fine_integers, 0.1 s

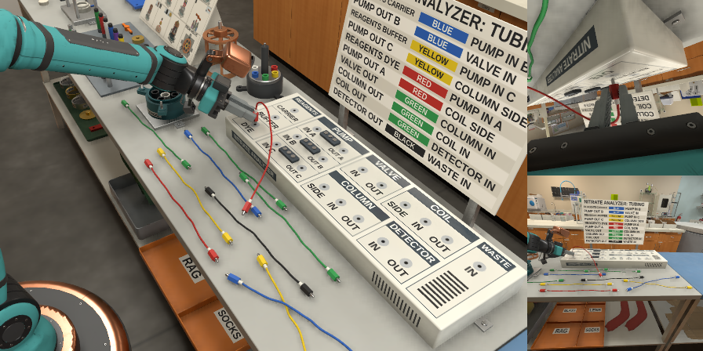R 723 -38 91, 62 -62 -49, 71 71 0, 14. Camera 105 -848 769, 48 59 -65, 78 -63 0
72316,-3840,9143,8081,19543,-4719,1360

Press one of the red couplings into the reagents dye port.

72322,-3753,8921,8075,19543,-4721,477
